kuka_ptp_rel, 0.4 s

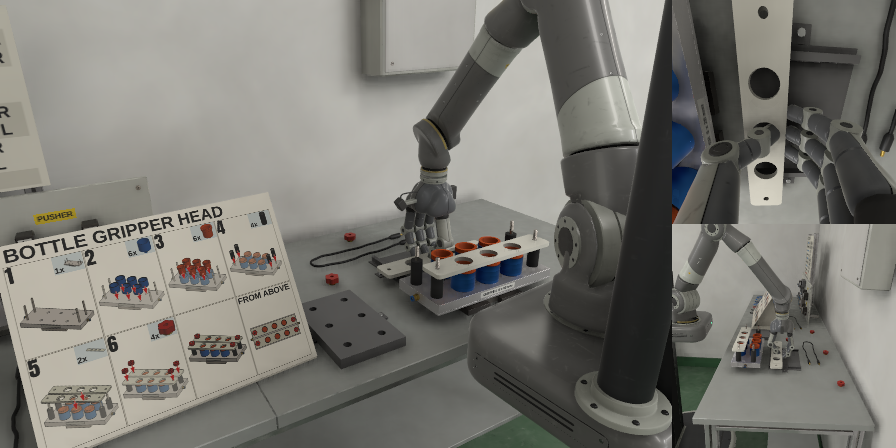R joints 30 26 19 115 -24 44 -11, 540 -116 38, 4 0 -100, 100 -7 4, 4, tips 0 -17 175, 30 10 178, 0 10 177, -30 11 178. Torso joints 749. Base. Camera -268 625 524, 80 -48 -36, -53 -85 -4

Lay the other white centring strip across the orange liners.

PTP_REL {A1 0.05, A2 -0.17, A3 0.05, A4 -0.10, A5 0.04, A6 0.31, A7 -0.20}
GRIP(0.4)
